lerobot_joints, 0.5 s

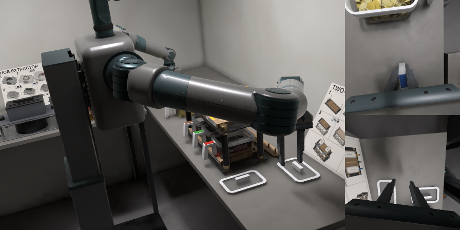R joints 81 57 -95 111 -99 80 -22, 547 -328 127, 0 0 -100, -97 22 0, 50. L joints 81 76 -114 67 102 -59 -102, 481 742 34, 0 0 -100, -100 0 0, 22. Torso joints 778. Base. Camera -117 -1295 820, 25 89 -39, 94 -32 -12
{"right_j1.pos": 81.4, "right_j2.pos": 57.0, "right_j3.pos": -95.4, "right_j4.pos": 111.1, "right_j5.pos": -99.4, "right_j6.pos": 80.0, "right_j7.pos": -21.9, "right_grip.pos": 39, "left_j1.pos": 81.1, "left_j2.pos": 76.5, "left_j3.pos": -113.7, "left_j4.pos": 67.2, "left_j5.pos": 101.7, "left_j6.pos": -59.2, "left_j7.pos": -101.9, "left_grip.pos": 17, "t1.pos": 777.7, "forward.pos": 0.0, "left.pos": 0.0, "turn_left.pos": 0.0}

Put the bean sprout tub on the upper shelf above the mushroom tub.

{"right_j1.pos": 81.4, "right_j2.pos": 57.0, "right_j3.pos": -95.4, "right_j4.pos": 111.2, "right_j5.pos": -99.4, "right_j6.pos": 80.0, "right_j7.pos": -21.9, "right_grip.pos": 39, "left_j1.pos": 83.4, "left_j2.pos": 78.0, "left_j3.pos": -112.9, "left_j4.pos": 69.4, "left_j5.pos": 99.9, "left_j6.pos": -61.9, "left_j7.pos": -101.1, "left_grip.pos": 9, "t1.pos": 777.8, "forward.pos": 0.0, "left.pos": 0.1, "turn_left.pos": 0.0}
